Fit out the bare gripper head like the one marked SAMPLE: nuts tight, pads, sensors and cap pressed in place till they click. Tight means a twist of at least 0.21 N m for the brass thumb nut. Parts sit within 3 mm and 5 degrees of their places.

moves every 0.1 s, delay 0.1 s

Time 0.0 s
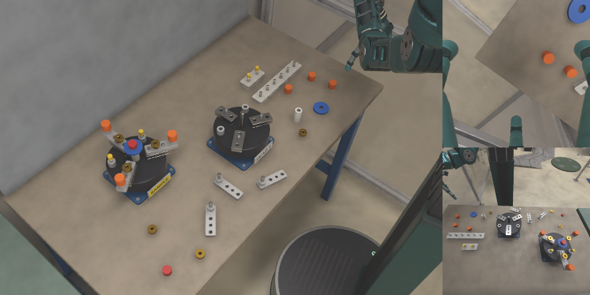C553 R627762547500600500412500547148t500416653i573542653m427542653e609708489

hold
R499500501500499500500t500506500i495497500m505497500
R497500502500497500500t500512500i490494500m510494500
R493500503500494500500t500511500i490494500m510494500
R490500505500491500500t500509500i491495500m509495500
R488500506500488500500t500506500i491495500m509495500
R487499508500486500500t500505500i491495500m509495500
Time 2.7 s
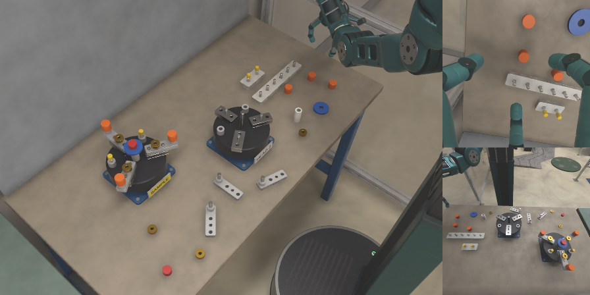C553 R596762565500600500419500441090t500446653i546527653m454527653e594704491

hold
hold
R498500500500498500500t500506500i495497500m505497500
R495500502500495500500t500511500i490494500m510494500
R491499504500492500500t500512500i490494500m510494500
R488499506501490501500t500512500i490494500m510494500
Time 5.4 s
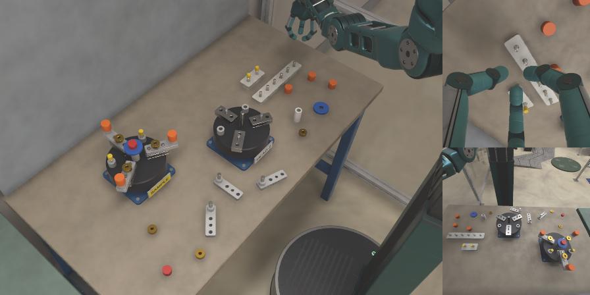C553 R573764577500600500477500403023t500480652i517510653m483510653e587696497

R500529500e500521501
R500527500e500521501
R500523500e500522500
R500521500e500523499
R500522500e500523500
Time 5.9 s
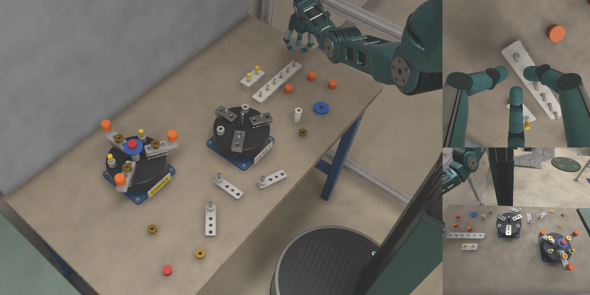C553 R573778577500600500477500403023t500480652i517510653m483510653e587707497

R500522500e500523500
R499521500e500523499
R499518500e501524499
R500512500e501520498
hold
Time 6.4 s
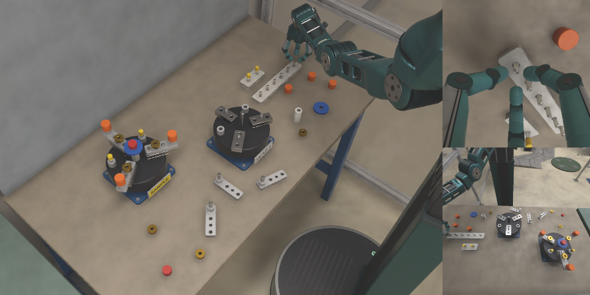C553 R573788577500600500477500403023t500480652i517510653m483510653e587719497

hold
hold
hold
hold
R499502500
R499504500
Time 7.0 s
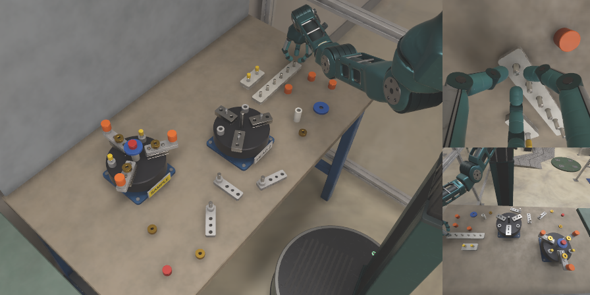C553 R573789577500600500477500403023t500479652i517510653m483510653e587722497

R499505499
R499506499
R499509499
R499510500
R499509500
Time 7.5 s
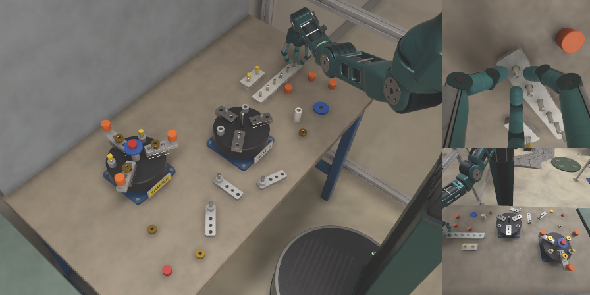C553 R572792577500600500477500403023t500479652i517510653m483510653e587721498

R499507500
R500506499500499500500
R500504500
hold
hold
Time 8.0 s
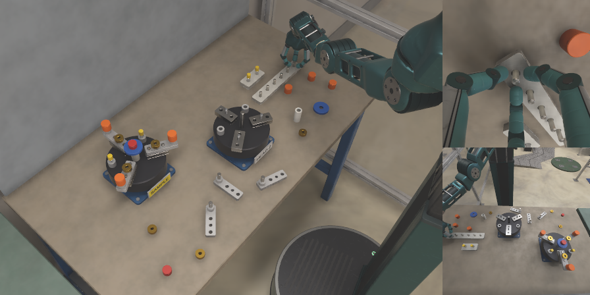C553 R572795577500600500478500402023t500479652i517510653m483510653e586718499

hold
hold
Rt500505500i495497500m505497500
hold
Rt500505500i495497500m505497500
Rt500505500i495497500m505497500
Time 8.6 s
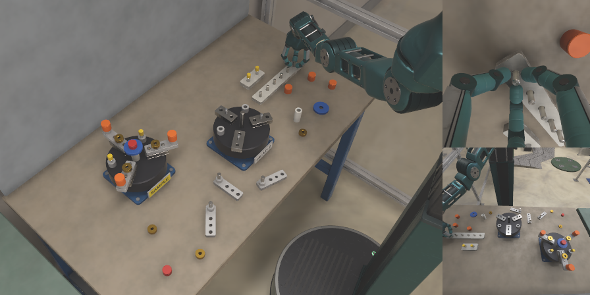C553 R572795577500600500478500402014t500484652i513508653m487508653e586718499

Rt500505500i495497500m505497500
Rt500505500i495497500m505497500
Rt500501500i498499499m502499499
Rt500508495i488493492m512493492
Rt500516490i479488484m521488484
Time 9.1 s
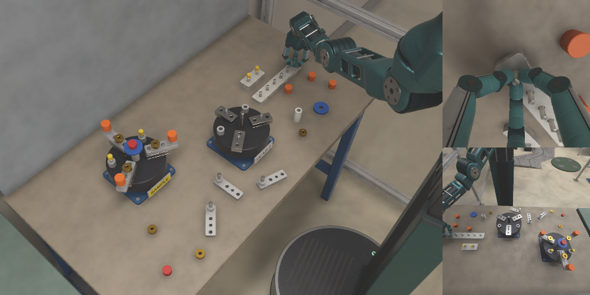C553 R572795577500600500478500402007t500487653i510506654m490506654e586718499

Rt500521487i473484479m526485479
Ri474485480m525486481
hold
hold
R500498500
R500497500
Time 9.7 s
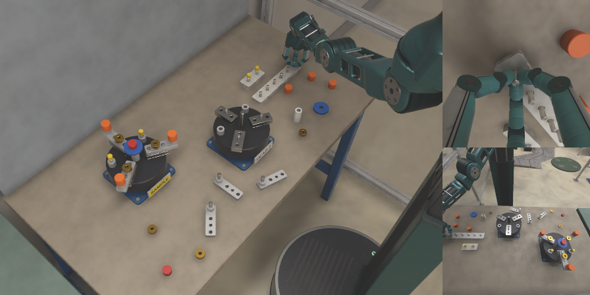C553 R572795577500600500478500402003t500489652i509505652m492505652e586718499

R500494500
R500492500
R500490500
R501490499
R500490499
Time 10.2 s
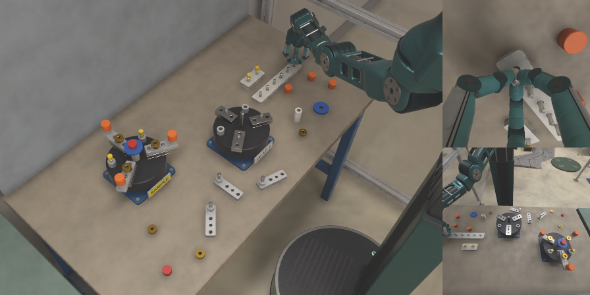C553 R572792577500600500478500402003t500489652i509505652m492505652e587721498

R499491500
R499493500
R500495500
hold
hold
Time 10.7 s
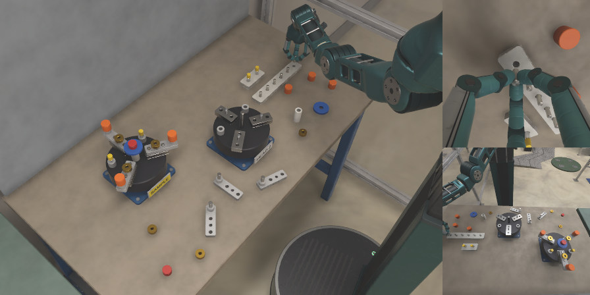C553 R572788577500600500478500402003t500489652i509505652m492505652e587722497

hold
R499495499
R498490496
R497484492500499500500
R496480486500498500500
R492479479500496500500
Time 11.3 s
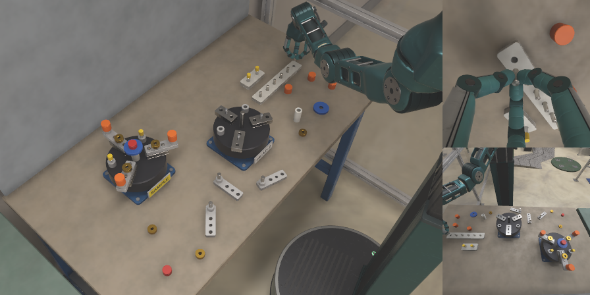C553 R571784575500600500479500402003t500489652i509505652m492505652e587725495

R489481472499495500500
R487483468499494500500
R487483466499493500500
R487484466499493499500i475484480m524486482
R487484466499494499500i475484480
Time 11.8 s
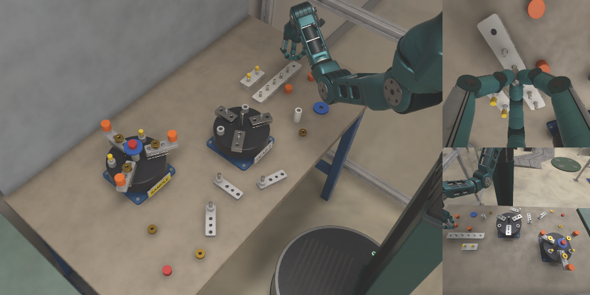C553 R566774561499600501488501401003t500489652i509505652m492504652e586737484

R488484467499494500500i475484480
R488484467499493500500i475484480m523486482
R488486467499493500500i475484480m523486482
R488488466499494500500i475484480m523486482
R487490465499494500500i475484480m523486482
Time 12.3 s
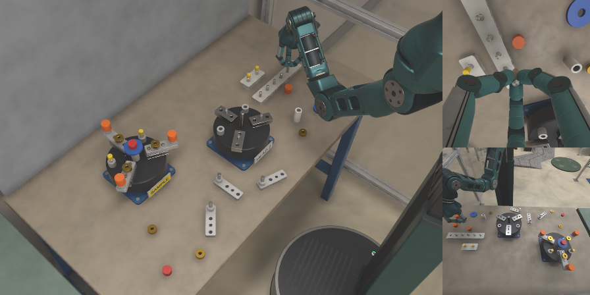C553 R560766543500600501500501400003t500489652i509505652m492504652e584744475

R487493464499494500500i475484480m523486482
R487496464499494500500i475484480m523486482
R487497464499494499500i475484480m523486482
R487499465499494499500i475484480m523486482
R487500466499494500500i475484480
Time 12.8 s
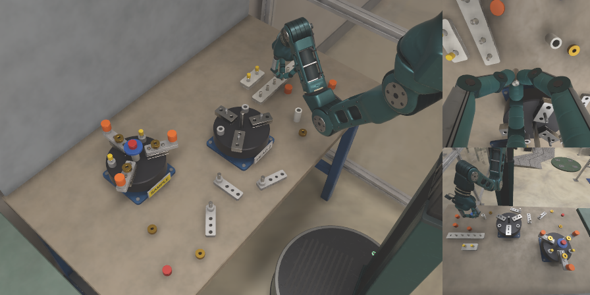C553 R553762524500600501511501401003t500489652i508505652m492504652e582749466

R488500469500495500500i475484480
R489499472500496500500i475483480
R492499479499497500500i475483480
R494500487499498500500i475483480
R497500494i476483480
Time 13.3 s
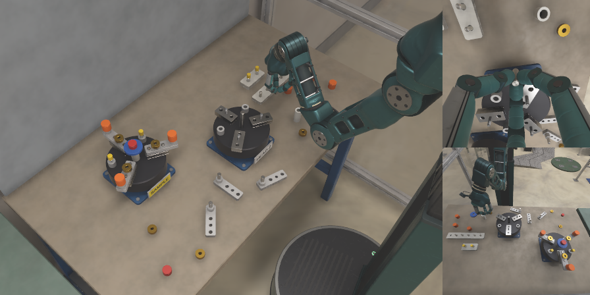C553 R547762509500600501519501402003t500489652i508505652m492504652e581752457

Ri476483480
Rt500521487i476483480m523486483
Ri476483480m523486483
R500500500500499500500i476483480m523486483
R499500498500498500500i476483480m523486483
R499501495500497500500i476483480m523486483
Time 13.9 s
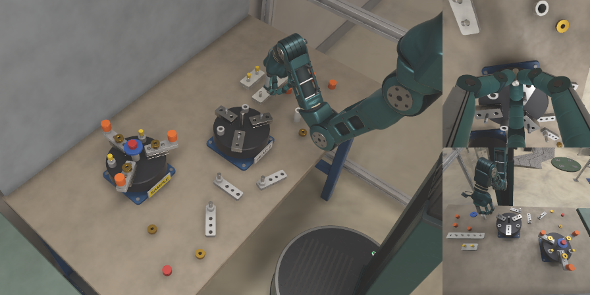C553 R547762507500600500520500402003t500489652i508505652m492505652e581752457

R497501491500494500500i476483480m523486483
R496502488500492500500i476483480m523486483
R494502486500490500500i476483480m523486483
R493502484499489501500i476483480m523486483
R492502483499489501500i476483480m523486483
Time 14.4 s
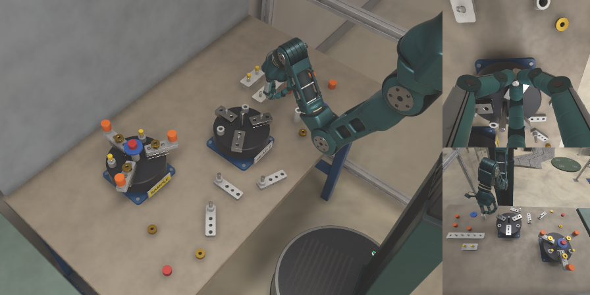C553 R545763503500600500532500405003t500489652i508505652m492505652e582754454

R492502484500489500500i476483480m523486483
R493502486500490500500i476483480m523486483
R495503487500491500500i476483480m523486483
R496502490500493500500i476483480m523486483
R497501493499495500500i476483480m523486483
